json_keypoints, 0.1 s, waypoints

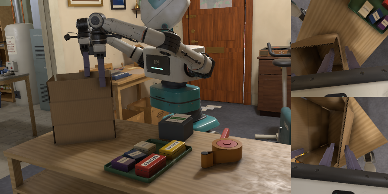R 504 -87 260, 17 34 -93, -42 -82 -38, 36. L 538 133 257, 0 -1 -100, 47 88 0, 36. Base. Camera 1144 1340 517, -55 -80 -24, -82 57 -6
{"right": {"points": [483.4, -126.9, 371.4, 515.7, -63.8, 270.7, 492.2, -109.5, 249.8]}, "left": {"points": [537.3, 134.4, 377.1, 551.0, 158.4, 256.9, 524.7, 108.5, 257.2]}, "base": [0.0, 0.0, 0.000]}

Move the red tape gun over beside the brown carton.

{"right": {"points": [480.3, -130.9, 380.5, 513.0, -67.5, 280.0, 489.5, -113.2, 258.9]}, "left": {"points": [530.5, 138.9, 391.6, 551.5, 158.8, 271.7, 525.4, 108.7, 272.2]}, "base": [0.5, 0.1, 0.001]}
